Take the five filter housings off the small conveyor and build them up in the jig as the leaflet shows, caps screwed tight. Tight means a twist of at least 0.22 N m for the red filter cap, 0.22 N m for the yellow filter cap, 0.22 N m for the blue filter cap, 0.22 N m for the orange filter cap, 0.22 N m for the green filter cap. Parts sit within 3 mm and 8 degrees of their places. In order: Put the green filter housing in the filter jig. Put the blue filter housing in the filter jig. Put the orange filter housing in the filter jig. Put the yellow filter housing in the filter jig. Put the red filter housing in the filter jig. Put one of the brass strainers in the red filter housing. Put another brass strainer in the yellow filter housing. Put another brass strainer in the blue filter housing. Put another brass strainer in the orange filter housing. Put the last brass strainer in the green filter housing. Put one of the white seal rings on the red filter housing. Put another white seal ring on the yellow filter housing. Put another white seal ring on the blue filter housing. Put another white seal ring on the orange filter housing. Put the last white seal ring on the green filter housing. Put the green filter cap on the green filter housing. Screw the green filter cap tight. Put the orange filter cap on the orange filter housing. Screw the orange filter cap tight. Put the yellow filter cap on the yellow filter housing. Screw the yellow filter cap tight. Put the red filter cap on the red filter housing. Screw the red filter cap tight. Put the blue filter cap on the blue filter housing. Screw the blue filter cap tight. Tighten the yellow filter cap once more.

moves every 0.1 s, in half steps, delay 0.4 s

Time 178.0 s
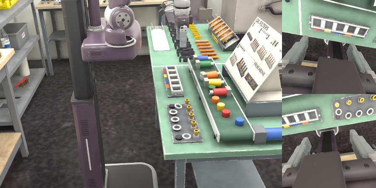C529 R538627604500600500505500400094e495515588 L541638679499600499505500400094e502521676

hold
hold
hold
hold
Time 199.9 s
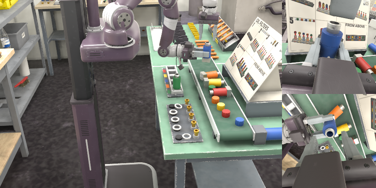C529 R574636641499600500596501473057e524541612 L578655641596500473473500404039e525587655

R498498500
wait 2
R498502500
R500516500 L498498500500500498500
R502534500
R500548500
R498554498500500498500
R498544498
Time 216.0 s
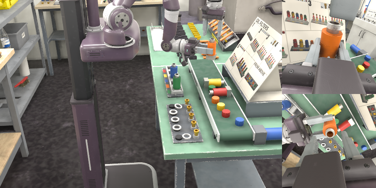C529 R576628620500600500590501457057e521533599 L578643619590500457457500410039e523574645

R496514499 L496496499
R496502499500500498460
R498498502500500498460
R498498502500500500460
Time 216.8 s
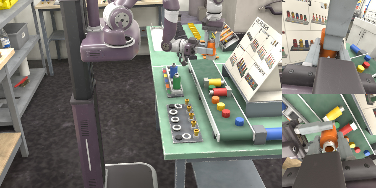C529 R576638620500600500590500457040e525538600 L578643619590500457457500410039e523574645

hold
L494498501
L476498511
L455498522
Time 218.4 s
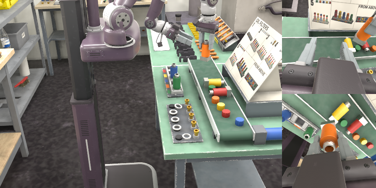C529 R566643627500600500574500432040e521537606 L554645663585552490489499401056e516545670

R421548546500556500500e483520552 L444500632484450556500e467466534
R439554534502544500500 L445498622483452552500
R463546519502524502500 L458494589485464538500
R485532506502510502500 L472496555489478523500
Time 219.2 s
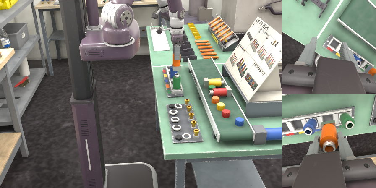C529 R536663646500600499506499400040e514544623 L535646713525596513549499413056e501525694

R496524501 L478496539490486513500
R496536499 L475496549487482518500
R498540498 L475494553485480520500
R499526496 L481496534490488515500
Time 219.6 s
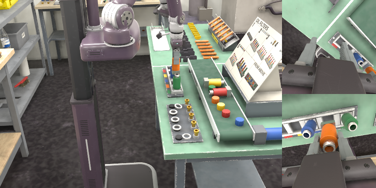C529 R536669646500600500505500400040e515549625 L532646720514599509558500418056e501525699

L492498511497496506500
hold
hold
hold
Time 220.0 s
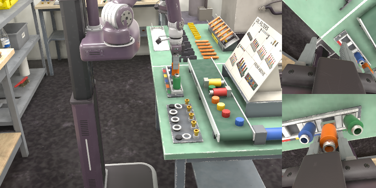C529 R535677646500600500504500400040e517555627 L528645730501600500567499426056e501528706

hold
R500496500
hold
L499498496
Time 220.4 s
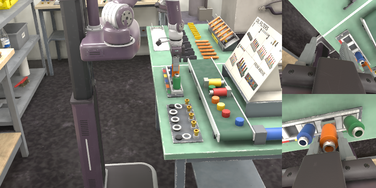C529 R535677646500600500504500400040e517555627 L527645731500600500568500427056e501528706

hold
hold
R498498498
R498506498
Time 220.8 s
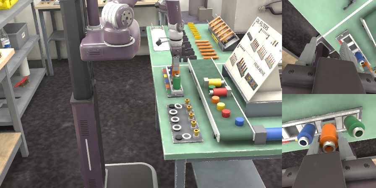C529 R536677646500600500504500400040e517555627 L527645731500600500568500427056e501528706

R496516497
R496528497
R496534497
R498534498
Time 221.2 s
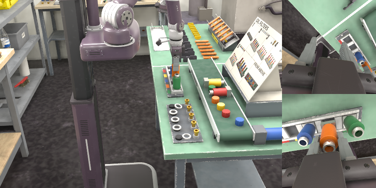C529 R536677646500600500504500400040e518556628 L527645731500600500568500427056e501528706

R498526498
R498512498
hold
hold
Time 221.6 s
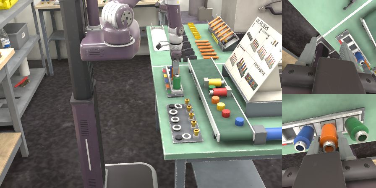C529 R535684646500600500504500400040e519562629 L527645731500600500568500427056e501528706

R496500497500502500517
hold
R498500498
hold
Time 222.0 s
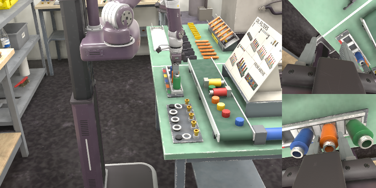C529 R535687646500600500504500400040e520563630 L527645731500600500568500427056e501528706

R498486498
R498462498
R500438498
R503418496
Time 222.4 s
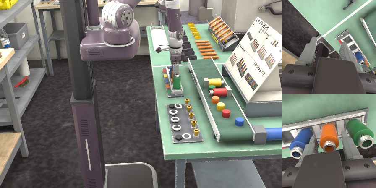C529 R535687646500600500503500400057e520564630 L527645731500600500568500427056e501528706

R516420488
R537440477498502502500
R566470462498506502500
R592496448500508500500
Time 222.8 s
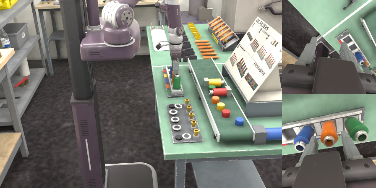C529 R535678646500600500503500400057e517553627 L527645731500600500568500427056e501528706

R605512438500506500500
R612516434500504500500
R610516436
R608516436
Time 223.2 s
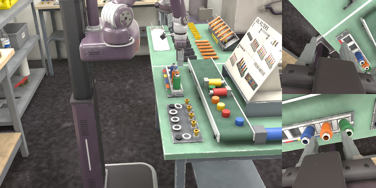C529 R546668640500600500500500400057e522549618 L527645731500600500568500427056e501528706

R599516441
R581514450
R555508467
R524504485
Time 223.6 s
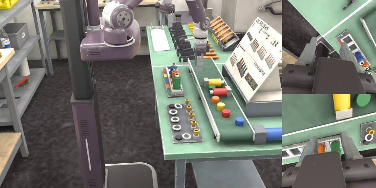C529 R569671627499600500498500400057e535558608 L528645731500600500568500427056e501528706

hold
R496498499500498498500
hold
hold
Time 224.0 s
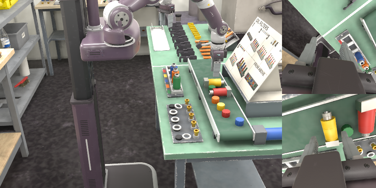C529 R584674618499600500498500400057e540565603 L528645731500600500568500427056e501528707

hold
hold
hold
R498500498
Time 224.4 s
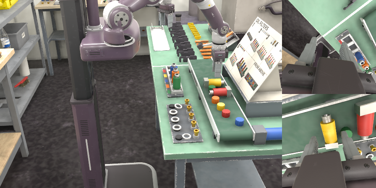C529 R584674618500600500499500400057e540565603 L527645731500600500568500427056e501528707

hold
hold
hold
R502518498
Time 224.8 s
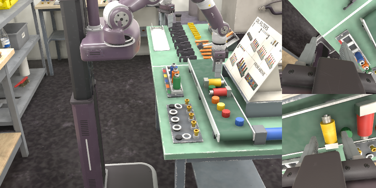C529 R584674618500600500499500400057e540565603 L527645731500600500568500427056e501528707

R504538499
R504554499
R502558498
R498548498
R498532498
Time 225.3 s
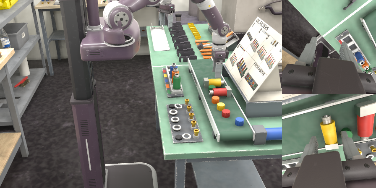C529 R585677618500600500499500400057e541569603 L527645731500600500568500427056e501528707

R498514498
hold
hold
hold
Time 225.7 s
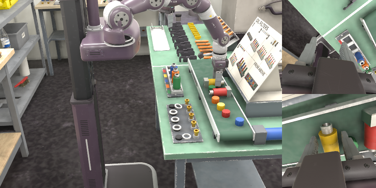C529 R585688618500600500499500400057e543578603 L528645731500600500568500427056e501528707

R498498500500500500460
R498498500500500500460
R498498498500500500460
R498498498500500500490
R498494498500500498490
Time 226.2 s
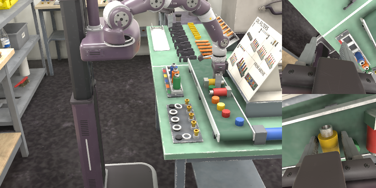C529 R585689618500600500499500400057e543578603 L527645731500600500568500427056e501528707

R498480498500500498490
R498460498500500500500
R496440497
R498428498
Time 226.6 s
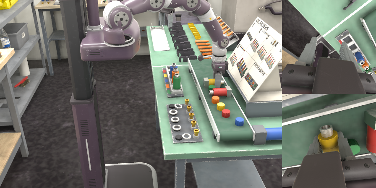C529 R585689618500600500499500400040e543578604 L527645731500600500568500427056e501528707

R498432500
R498446498
R498470498
R498488498
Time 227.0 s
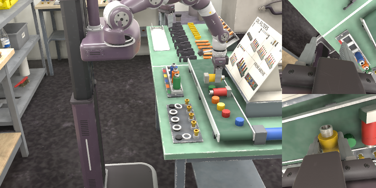C529 R585678618501600500499500400040e541569603 L527645731500600500568500427056e501528707

hold
hold
R488490515506492485500 L508494469500518500500
R477484533513482467500 L519488434500538500500
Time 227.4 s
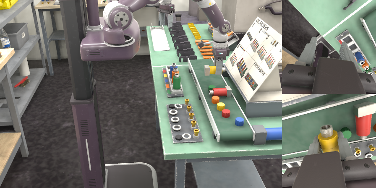C529 R585671618500600500499500400040e540564603 L527645731500600500568500427056e501528707

R465476550519474452500 L529482403500558500500
R458470559522470442500 L536480382500574500500
R453466564525468437500e439472520 L542480372500582500500e514492457
R450464570525466437500 L544478371498584500500e516484427
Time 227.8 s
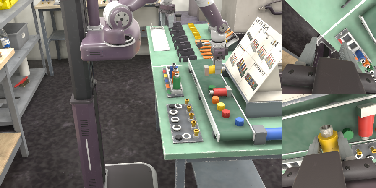C529 R584670622512599504505504400040e536559604 L530644725500600500558500418056e502527703

R449464576527466437500 L546478369498584500500e512488427
R450462574529466435500 L544480369498584500500e512494429
R448462574531468436500 L544480371498582500500e511498433
R446460573531468436500 L541480374498578500500e510500439
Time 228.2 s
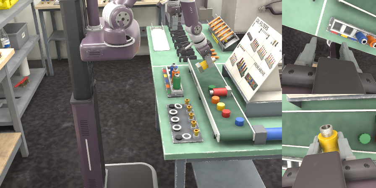C529 R574663638554579530535511407040e524552609 L539640696499600501498501400056e505523687

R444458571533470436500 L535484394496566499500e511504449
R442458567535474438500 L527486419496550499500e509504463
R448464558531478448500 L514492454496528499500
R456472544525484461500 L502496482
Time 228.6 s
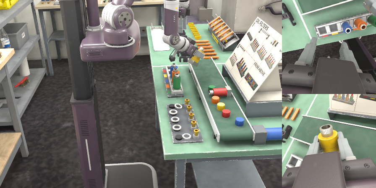C529 R565657652571545554557509418040e518562616 L548636673500600502449501414056e507522673

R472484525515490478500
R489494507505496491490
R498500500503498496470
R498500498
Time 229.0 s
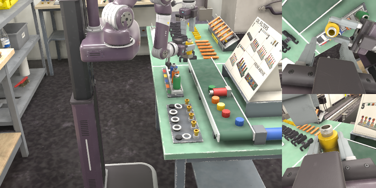C529 R555649664571505570570501429039e514578624 L551635662500600500430500428056e509523668

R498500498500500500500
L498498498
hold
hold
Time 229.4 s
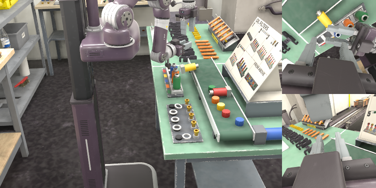C529 R553649665570499572572500430030e513581624 L551635662500600500430500428056e509523668

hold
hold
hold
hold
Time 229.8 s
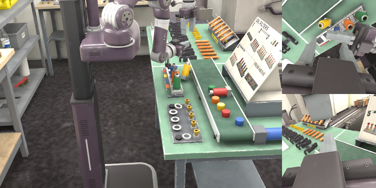C529 R553649665570500572572500430000e513581624 L551635662500600499430500428056e509523668

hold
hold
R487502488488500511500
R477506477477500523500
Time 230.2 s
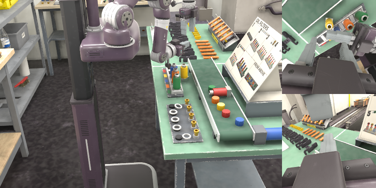C529 R553649665570500572572500430000e513581624 L551635662500600500430499428056e509523668

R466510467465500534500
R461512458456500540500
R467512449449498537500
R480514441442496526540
